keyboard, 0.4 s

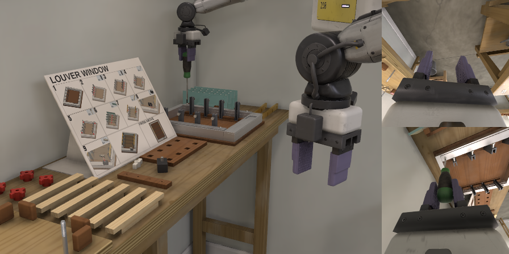R -16 218 1707, -1 100 0, 80 0 -60, 29. L 198 253 626, 0 100 -1, 66 0 -75, 52. Base. Camera 453, 0 28 96, 100 0 0

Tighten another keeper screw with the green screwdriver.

R> a1 f4 q7 x28
